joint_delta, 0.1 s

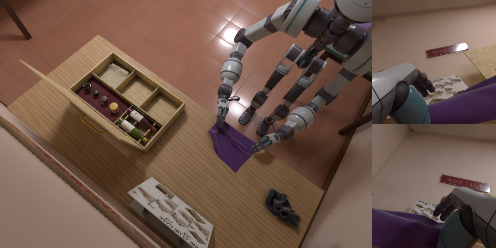R joints 9 30 -10 106 19 16 18, 643 -224 814, 81 40 -42, 47 -1 88, 91, tips 21 4 154, 30 115 155, 6 115 155. L joints 12 6 -14 106 -36 11 52, 651 26 813, 79 -44 -42, -46 1 -89, 91, tips 22 -4 154, 30 -115 155, 6 -115 154. Torso joints 480. Base. Camera 1336 -141 2197, -37 -17 -91, -58 81 8

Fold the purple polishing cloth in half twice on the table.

R492500503506500502499496t500497499i500501500m500499500 L493501500507500500499494t500500499i500500499m500503500 B500500500
